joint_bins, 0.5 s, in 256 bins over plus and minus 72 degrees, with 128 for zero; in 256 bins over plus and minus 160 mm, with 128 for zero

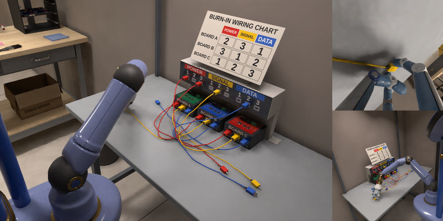R joints 3 43 46 89 -1 43 -64, 498 371 872, -5 52 -85, -8 85 53, 33, tips 0 28 103, 20 11 146, -20 12 146. Torso joints 414. Base. Camera -133 -618 1569, 59 61 -53, 73 -68 3

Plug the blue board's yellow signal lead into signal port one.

128 128 128 128 128 128 128 15 128 128 128 116 122 123 140 121 123 128 128 128 128
